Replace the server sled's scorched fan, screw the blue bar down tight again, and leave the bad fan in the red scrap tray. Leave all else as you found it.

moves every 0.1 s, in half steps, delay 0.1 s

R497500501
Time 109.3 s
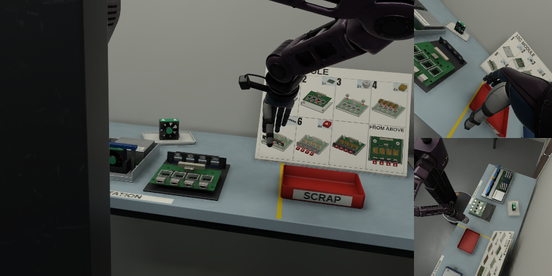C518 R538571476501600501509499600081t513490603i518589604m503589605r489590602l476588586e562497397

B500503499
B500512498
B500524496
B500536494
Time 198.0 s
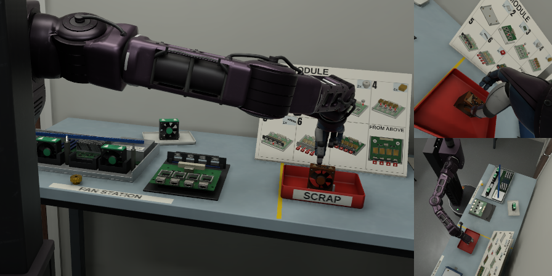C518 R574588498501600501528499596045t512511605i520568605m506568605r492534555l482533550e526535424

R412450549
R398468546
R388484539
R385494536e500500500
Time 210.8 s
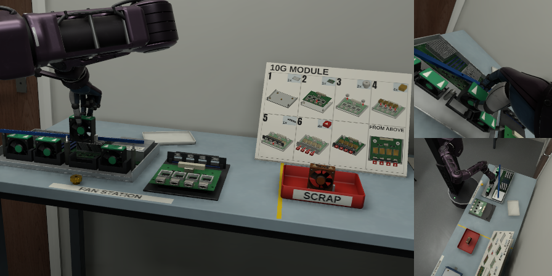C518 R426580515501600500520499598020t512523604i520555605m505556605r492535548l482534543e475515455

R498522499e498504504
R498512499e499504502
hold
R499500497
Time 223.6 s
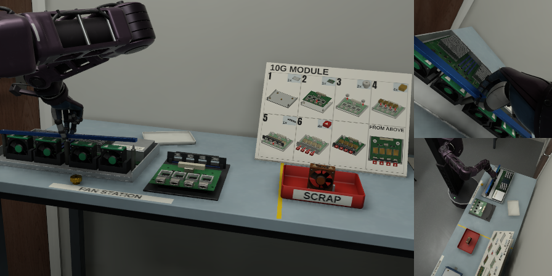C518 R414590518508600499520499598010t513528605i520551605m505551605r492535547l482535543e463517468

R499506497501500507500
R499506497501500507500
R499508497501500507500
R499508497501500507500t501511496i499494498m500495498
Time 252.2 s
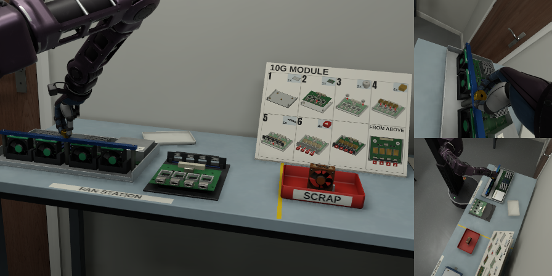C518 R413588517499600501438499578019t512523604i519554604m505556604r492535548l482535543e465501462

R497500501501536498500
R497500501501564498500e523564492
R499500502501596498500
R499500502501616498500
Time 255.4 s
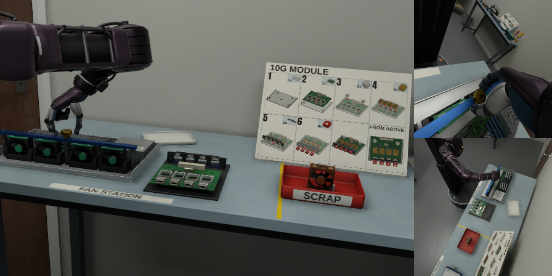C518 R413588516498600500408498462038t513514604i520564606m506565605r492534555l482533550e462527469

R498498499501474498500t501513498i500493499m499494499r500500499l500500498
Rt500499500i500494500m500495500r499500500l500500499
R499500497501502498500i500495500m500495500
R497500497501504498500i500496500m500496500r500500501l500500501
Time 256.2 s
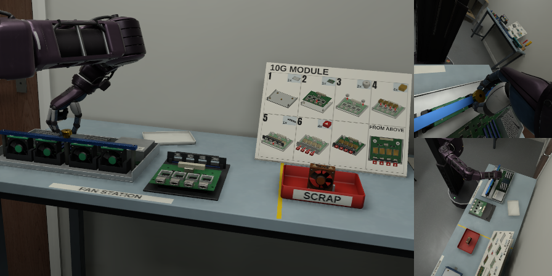C518 R413588516499600500406499465021t512520604i520554605m506554604r492534555l482533549e458524472

R498498499500614500500t504525491i498486494m499489495r500500498l501501498
R498498499502610501500t504525491i498485495m500488495r500500498l501500498e534438460
R496498500502602501500i498485495r500500498
R496498498501580503500r500500498l500500498
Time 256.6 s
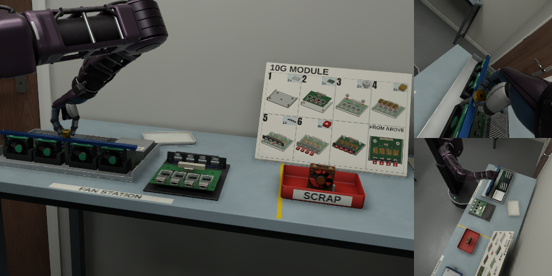C518 R413588517500600501409500541019t512522604i520554605m505554604r492534552l483533547e469516462

R498498499500554500500e460420513
R498498499500536500500r500500498l500500498e473454508
R499498497500528500500e491484501
R497500497499528502500r500501498l500501498e514514493
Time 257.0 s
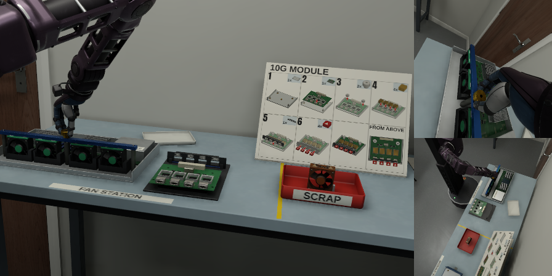C518 R413588517500600501430499571019t511522604i520553605m505554604r492534550l482533545e463500463

R497498497500530500500
R498498499500530500500
R498498499501532498500t506525490m499487494r500501499l500501499
R497500497499554497500
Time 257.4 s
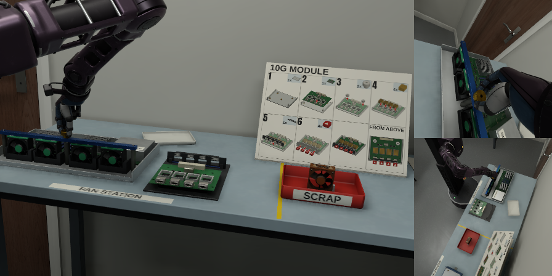C518 R413588517500600501445499584019t511522604i520553605m505554605r492535548l482534543e468505461

R498500499500588500500
R500498500502612501500
R499498497503618499500r499501499e456528547
R497500497500618500500e428488561
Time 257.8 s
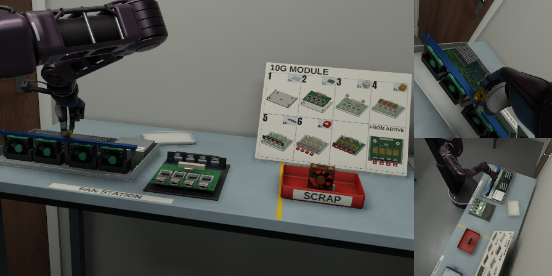C518 R414588518500600501503499600019t513522604i520553605m504554604r492535548l482535543e469515462

R497500497498620499500e398456570
R497498497499618497500e383442565
R497498497497618497500e372436554
R497498497499588497500e403458535
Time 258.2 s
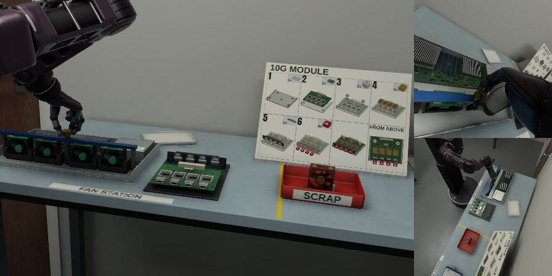C518 R415588517500600500575499566019t513522604i520553605m504554604r491536547l482535543e452509474

R497498497499542497500
hold
hold
hold
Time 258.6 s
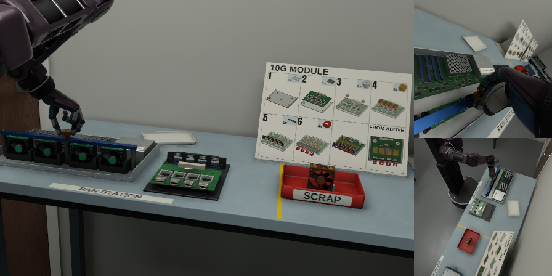C518 R415588517501600500591499542019t513522604i520553605m504554604r491536547l482535543e439504478

hold
hold
R496498494
Rt502524491i498485494
hold
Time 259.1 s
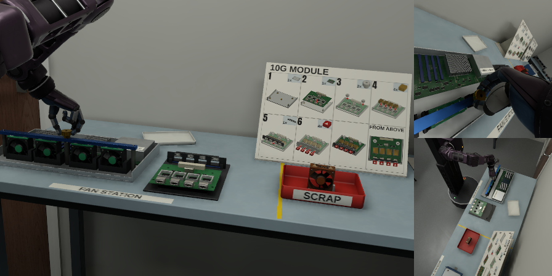C518 R415588517501600500591499542019t514523604i520554605m504554604r491536547l482535543e439504478

hold
Rt501516495i498490496m501492496e494490499
R497498497500492500500t500504499i499498499m500498499e490482498
R497498497500452500500t500499500i500502500m500501500e512474488
R496498498500410500500t500496500i500503500m499503500
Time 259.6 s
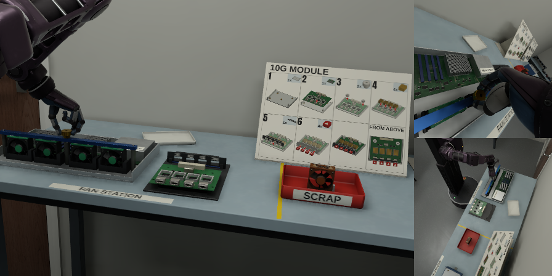C518 R415588517501600500590499543020t514522604i520554605m504555604r491536547l482535543e438502478

R497498497499388502500t500494500i500507500m500506500r500500501l500500501e589502460
R497500497499382502500t499491500i499510500m500510500r500499504l500500502e623542446
R496498498499382502500t499494501i499509500m501509501r500499503l501498503e633566433
R498498499502380501500t499497501i500504500m501504501r500498505l501498504e616570428
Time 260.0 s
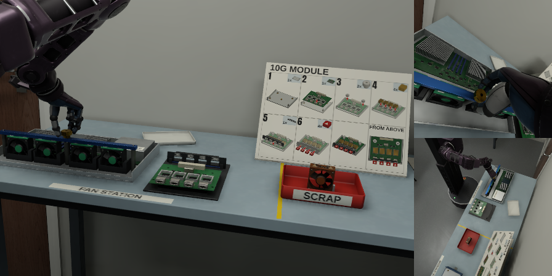C518 R414588517501600499541500591032t514516604i520562605m504561604r491536548l481535543e453503471

R500498500502382501500i500499500r500500503l500499502e585544434
R499500497502386501500i500498500r500501503l500500502
R497498501501414503500t500501500r500500502
R497496503501440503500r500500502l500500501
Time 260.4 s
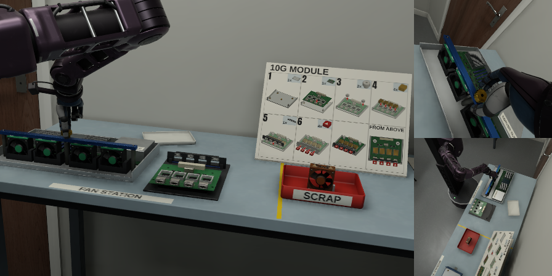C518 R413588516501600500461501592039t513513605i520565605m505565605r491535553l482533547e470511460

R499496502501458503500l500500501
R500498500502464501500r500500501l500500501e487478505
R499498502503466499500l501500501
R498500499500462500500r500499501l501500501
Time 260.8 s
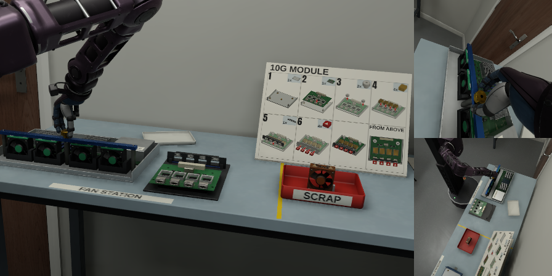C518 R413588517500600501431499573038t513514605i520564605m505565605r491535555l482533548e466503462

R501500498500446500500
R501500498500426500500l500500501e519582495
R499500497500412500500
R494498498500400500500
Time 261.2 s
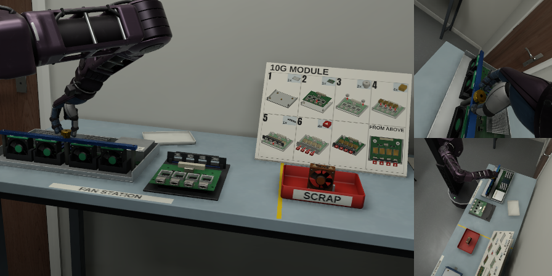C518 R413588516500600501410500543038t513514605i520564605m505565605r491534556l482533549e471517460

R494500498500388500500e448542550
R496500498500382500500
R498498499500392500500t500507500i500493500m500493500e419504563
R496496498500434500500t500504500i500498500m500498500
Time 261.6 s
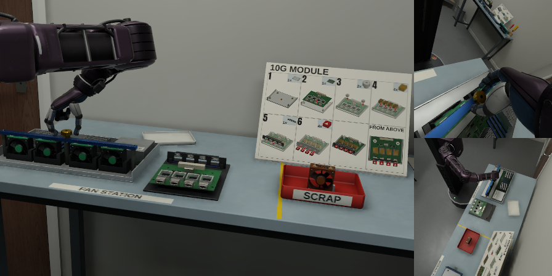C518 R413588515499600500405499470038t513514605i520564605m505565605r491534556l482533550e462527469

Rt500513497i500494499m500494498r500500498l500500499
Rt499500500i500495500m501495500r501500500l501500500
R501500498501502498500
Ri500496500m500497501r500500501
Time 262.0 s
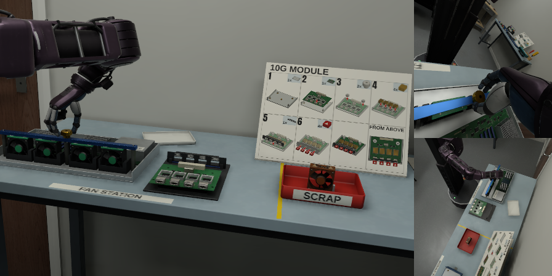C518 R413588515498600500417498444027t512519604i520558605m505559604r492534555l482533549e455526473

R496498498501514498500t501502500i500499500m500499500
R498498499501552498500t502515497i499494499m499494498r499500499l500500499e539488475
R500500500501592498500t503526492i499489496m499489495r500500497l500500498
R501498498500612500500t503530489i498486495m499487494
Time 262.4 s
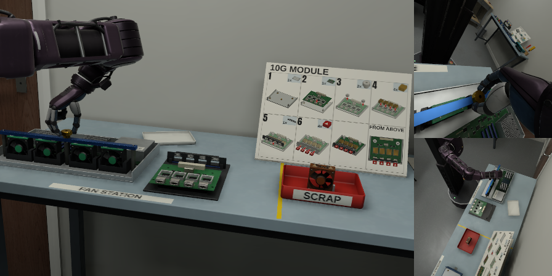C518 R413588516499600500410499457024t512519605i520555605m505555605r492534555l483533550e458525471

R499498497500616500500l500500498e558456444
R497498497500608500500t505527490i498485495m500487495r500500498l500500498
R496498498502600501500r500500498e503410482
R494498498502580501500r500500498l501501498
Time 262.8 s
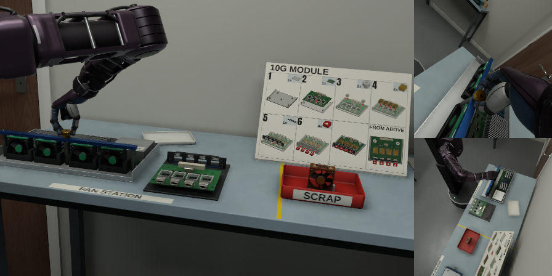C518 R413588516500600500405500532019t510522604i520554605m504554604r492534552l482533547e469517462

R497498497502556501500t506528489r500500498e460412511
R497498497500538500500e473452508
R498498495500532500500t508526490i496488495m501488495r500500498l500500498e491480501
R496498494500530500500t508524491m501489495
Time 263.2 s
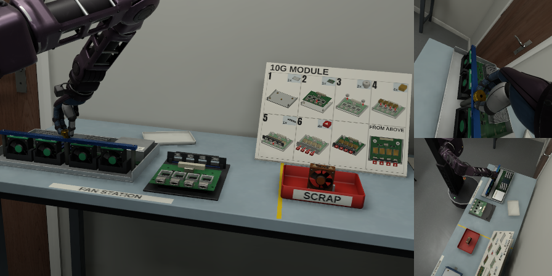C518 R413588517500600501428499570018t510522604i522552605m504554605r492534550l483534545e464501463

R497498497500530500500t508523492i497488496r500501498
R497498497500532500500t508522493l500501499
R495500496500536500500t507524491i497486495
R495500496499564497500e523562492
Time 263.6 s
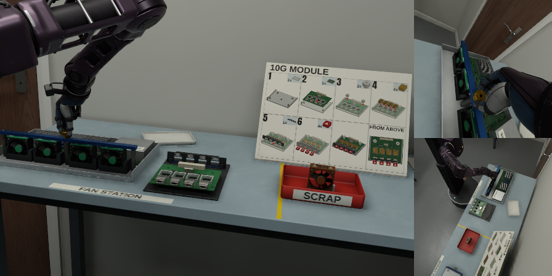C518 R413588517500600501445499583019t511522604i521554605m505554605r492534548l482534543e468506460

R495498496501596498500t507522492r499501499l500501500
R497498497503614499500e479546530
R495500496502618501500t507525491i497484494m499487494e444510554
R493500495500618500500t506526490i498483494r500501499e415472568
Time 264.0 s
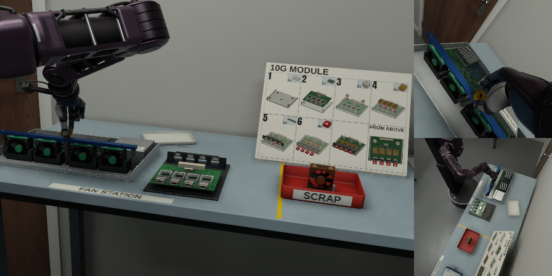C518 R414588517501600500500500600019t512522604i520555605m505554605r491535547l482535543e469517462

R493500495499618497500e389444572
R495498496499618497500e377438563
R494498498501610498500t503520493i497486495m500490496e379442549
R496498498501572498500t501507499i498495499m500497499e415458527
